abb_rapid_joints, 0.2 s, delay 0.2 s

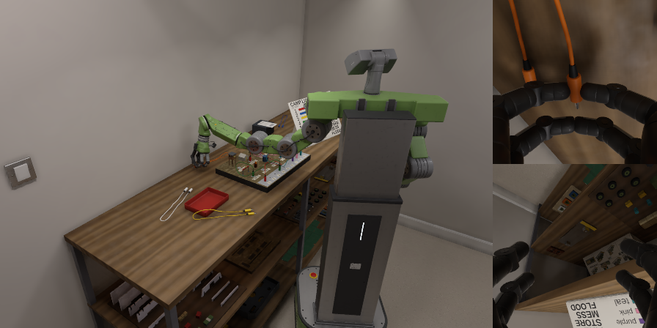R joints -11 -42 73 91 33 -107 -55, 500 -116 31, 56 10 -82, -17 98 0, 90, tips 18 -53 146, 18 53 147, -18 52 147, -18 -53 147. L joints 67 46 26 35 29 -124 16, 267 797 28, -18 19 -96, -73 -68 0, 7, tips 18 11 130, 18 -12 130, -18 -6 130, -18 6 130. Torso joints 626. Base. Camera -1374 388 921, 88 8 -47, 9 -100 0
T_ROB_R: MoveAbsJ [-11.2,-41.6,73.3,91.1,33.2,-106.6,-55.1], vmax, fine, tool0;
T_ROB_R: g_MoveTo 89.5;
T_ROB_R: Set_thumb [18.2,-52.7,146.4];
T_ROB_R: Set_index [18.4,52.8,146.6];
T_ROB_R: Set_middle [-18.4,52.2,147.0];
T_ROB_R: Set_ring [-18.4,-53.0,146.8];
T_ROB_L: MoveAbsJ [67.3,46.4,25.9,34.5,29.4,-124.2,15.6], vmax, fine, tool0;
T_ROB_L: g_MoveTo 7.3;
T_ROB_L: Set_thumb [18.3,11.5,130.1];
T_ROB_L: Set_index [18.4,-11.8,129.9];
T_ROB_L: Set_middle [-18.4,-5.9,129.7];
T_ROB_L: Set_ring [-18.4,6.1,129.5];
Set_torso [626.0];
Set_base [0.0,0.0,0.0];

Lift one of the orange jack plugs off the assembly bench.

T_ROB_R: g_MoveTo 89.8;
T_ROB_R: Set_thumb [18.2,-53.2,146.4];
T_ROB_R: Set_index [18.4,53.1,146.6];
T_ROB_R: Set_middle [-18.4,51.7,146.9];
T_ROB_R: Set_ring [-18.4,-53.2,146.5];
T_ROB_L: MoveAbsJ [67.2,47.1,27.5,33.7,30.8,-126.6,16.7], vmax, fine, tool0;
T_ROB_L: g_MoveTo 0.0;
T_ROB_L: Set_thumb [18.3,8.1,127.8];
T_ROB_L: Set_index [18.4,-6.7,127.4];
T_ROB_L: Set_middle [-18.4,-1.2,127.1];
T_ROB_L: Set_ring [-18.4,2.1,126.9];
